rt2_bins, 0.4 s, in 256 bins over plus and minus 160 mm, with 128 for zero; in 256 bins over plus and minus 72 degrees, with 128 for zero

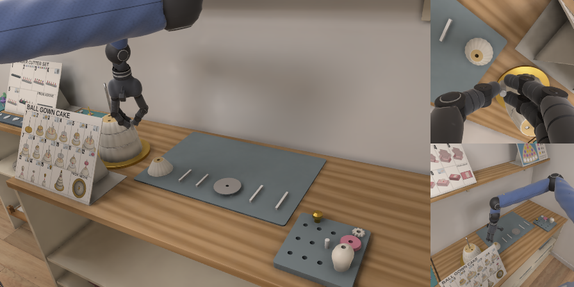R 724 -166 219, 11 15 -98, -54 84 7, 4, tips 0 -14 177, 15 12 177, -15 13 178. Base. Camera -149 -1113 788, 72 49 -49, 52 -85 -10

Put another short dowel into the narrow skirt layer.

0 138 205 135 128 128 122 253 128 128 128 128 128 128 128 128 128 128 128 128
